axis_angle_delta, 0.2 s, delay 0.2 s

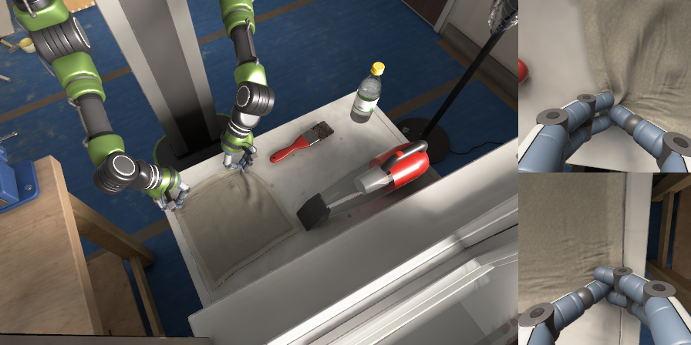R 438 -162 798, 11 1 -99, 10 -100 0, 0, tips 0 -3 140, 12 -1 144, -12 7 142. L 415 58 797, 11 1 -99, 9 -100 0, 0, tips 0 13 144, 12 0 146, -12 0 145. Camera 866 -78 1633, -43 18 -89, 46 89 -5

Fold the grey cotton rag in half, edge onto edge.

right position: 0.5 -0.2 2.7; rotation: 0.03 -1.00 0.00 3.5; gripper: 4.4; thumb: 0.0 -2.8 0.6; index: 0.0 3.2 0.3; middle: 0.0 2.3 0.5
left position: -0.1 0.0 -0.4; rotation: 0.94 0.33 -0.01 0.2; thumb: 0.0 -2.8 -1.6; index: 0.0 2.4 -1.5; middle: 0.0 2.0 -1.2
